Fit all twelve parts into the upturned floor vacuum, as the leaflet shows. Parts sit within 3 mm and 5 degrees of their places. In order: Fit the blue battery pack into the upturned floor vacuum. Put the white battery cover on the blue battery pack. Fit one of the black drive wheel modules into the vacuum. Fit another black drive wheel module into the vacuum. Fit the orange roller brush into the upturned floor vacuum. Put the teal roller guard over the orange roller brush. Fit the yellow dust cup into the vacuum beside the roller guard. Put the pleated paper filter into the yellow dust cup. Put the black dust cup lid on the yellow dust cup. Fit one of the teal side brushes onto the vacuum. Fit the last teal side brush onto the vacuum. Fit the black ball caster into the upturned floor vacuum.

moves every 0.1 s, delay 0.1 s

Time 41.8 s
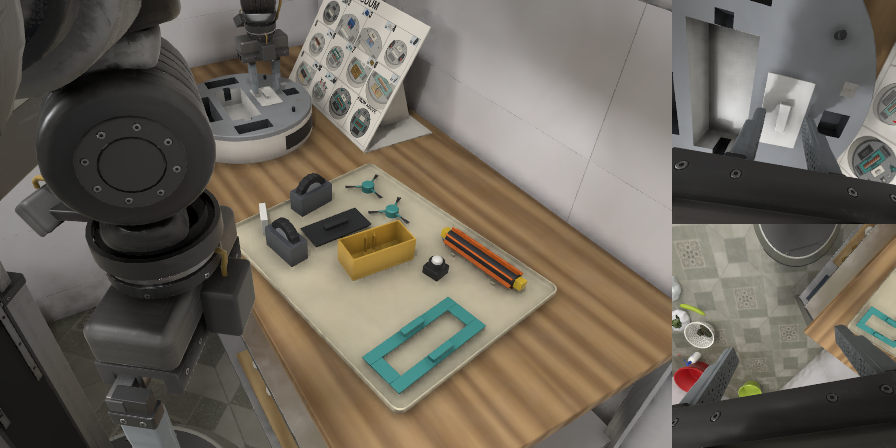C540 R476587304500600500516500599110e482501246 L459645544500600499589500545042e430527515

L502478483
L503486473500499500500
L505493464500498500500
L508498453500497500500e489498500
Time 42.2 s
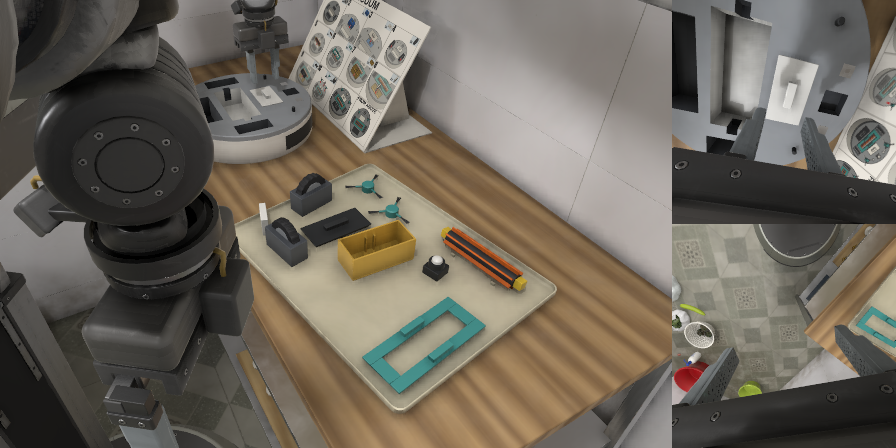C540 R476587304500600500516500599110e482501246 L460636539500600500589500545042e423522515

L511498445500496500500
L512499439499496500500
L511500437499497500500
L510502438499497500500
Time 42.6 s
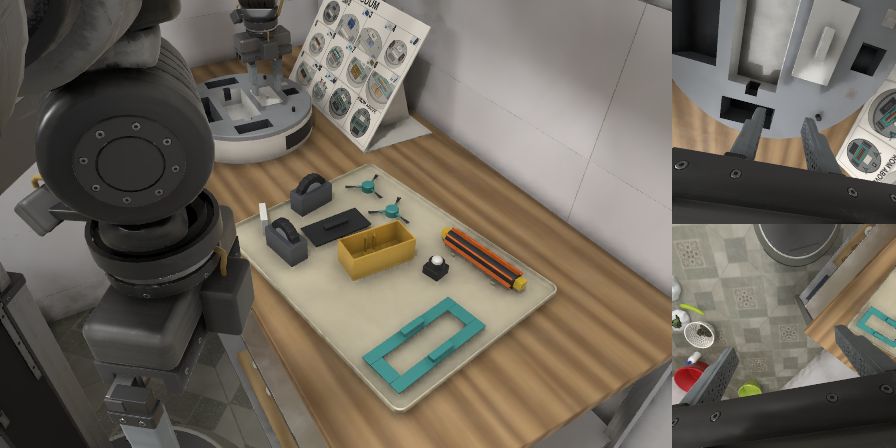C540 R476587304500600500516500599110e483501246 L464636519500600500587500549042e420521515

L511502438500497500500
L512501439500496500500
L512499439500496500500e528515499
L511500440499496500500
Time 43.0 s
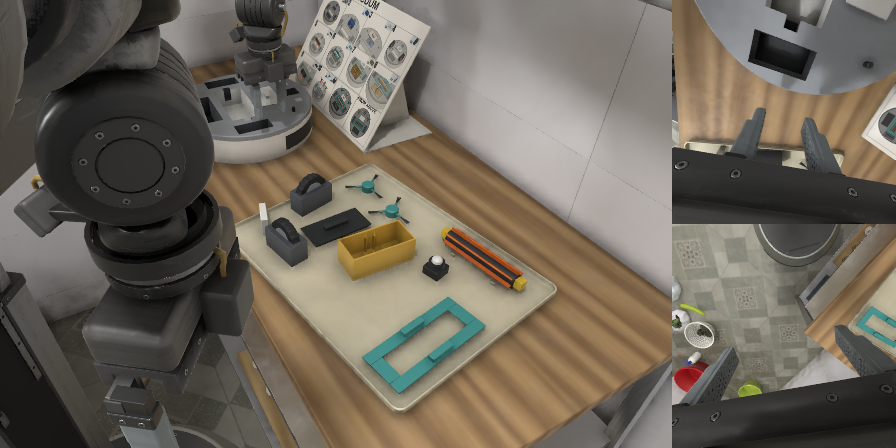C540 R476587304500600500516500599110e483501246 L468636495501600500585499553042e427524516

L510500440499497500500
L510501441500497501500
L511501441500497501500
L511500441500497500500
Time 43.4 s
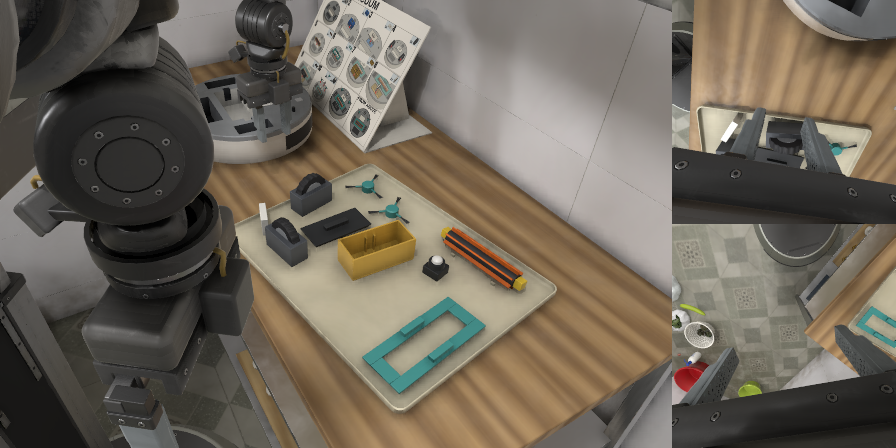C540 R476587304500600500516500599110e482501246 L471636473501600500582500557042e442531514

L510499440500496500500
L508499440500496500500
L508500441500496500500e569524459
L508501445500497500500e567518454
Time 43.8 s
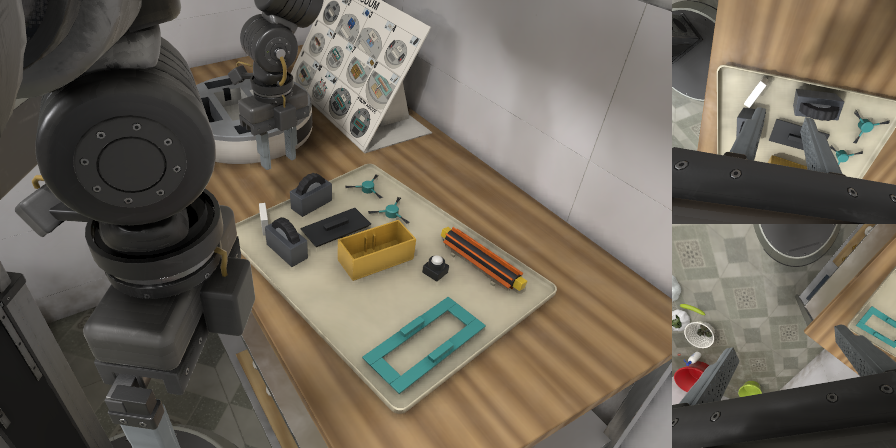C540 R476587304500600500516500599110e482501246 L475636450500600500580500560042e466541505

L508502451500497501500e562510452
L507507462500498501500
L506512472
L503519484500499500500e514515481
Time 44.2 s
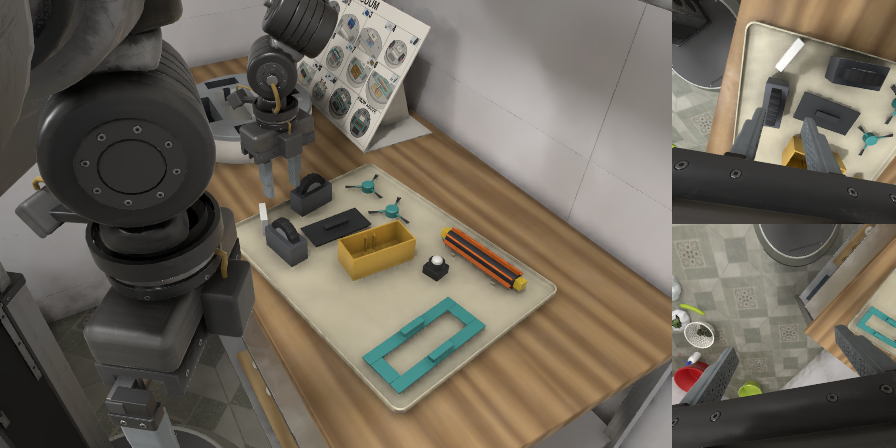C540 R476587304500600500516500599110e483501246 L478637431500600500577500563042e489547487

L501522492
L499519497
L499513499
L500507500
